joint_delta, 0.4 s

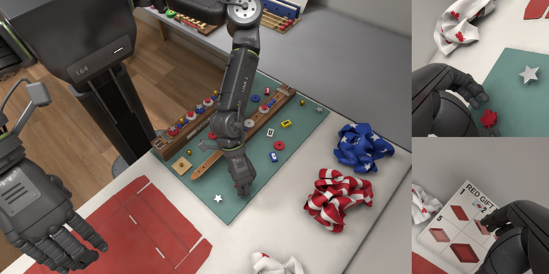R joints 129 48 -110 97 89 -71 49, 572 -221 400, 0 0 -100, 100 0 0, 81, tips 13 -10 103, 18 89 104, 3 89 105, -11 90 102, -24 88 86. L joints 80 30 -111 88 44 -41 65, 580 80 30, 0 1 -100, -94 35 1, 33, tips 13 -17 105, 20 -62 106, 5 -62 105, -8 -34 55, -18 -32 50. Torso joints 739. Base. Camera 772 -135 723, -46 31 -83, 67 74 -9

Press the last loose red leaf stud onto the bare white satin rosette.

R502498502496503497497500 L506495483496495511515501t500501500i500499500m500500500l500500499 T497 B500500500
